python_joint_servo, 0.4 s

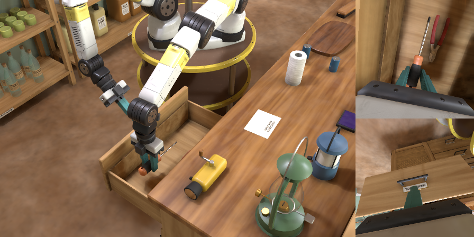R joints 58 40 7 129 75 41 -172, 459 -307 134, 54 54 -64, -71 71 1, 0. L joints -33 81 6 41 -16 64 -3, 666 -265 87, 0 1 -100, 71 71 0, 33. Camera 1538 -243 1144, -72 7 -69, 13 99 -3
right.servo_j([1.018, 0.702, 0.121, 2.255, 1.317, 0.713, -3.009])
right.gripper.move(0.000)
left.servo_j([-0.569, 1.416, 0.113, 0.709, -0.275, 1.123, -0.060])
left.gripper.move(0.033)

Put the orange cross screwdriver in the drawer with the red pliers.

left.servo_j([-0.564, 1.471, 0.110, 0.672, -0.277, 1.106, -0.067])
left.gripper.move(0.000)
